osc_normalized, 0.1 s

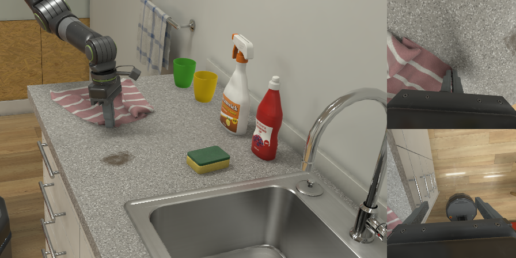R 612 114 1051, 0 0 -100, 0 -100 0, 110. L 631 482 925, 9 11 -99, 79 -62 0, 3. Camera 1968 67 1643, -79 40 -46, 41 91 9

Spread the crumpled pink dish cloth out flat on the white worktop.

[0.001, -0.002, 0.000, 0.000, 0.000, 0.000, -1.00, -0.005, 0.004, 0.000, 0.000, 0.000, 0.000, 0.99]
